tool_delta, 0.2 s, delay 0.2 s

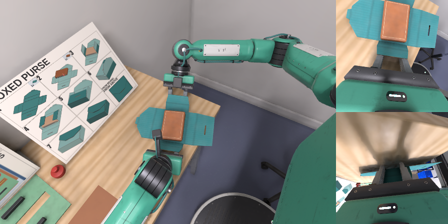R -4 618 454, -13 77 -63, 98 0 -20, 44. L -37 625 263, 13 77 63, 98 0 -20, 44. Base. Camera 645, -5 82 57, 100 6 0

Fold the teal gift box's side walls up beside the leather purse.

R490500505500500500500 L508501506500500500500 B500500500
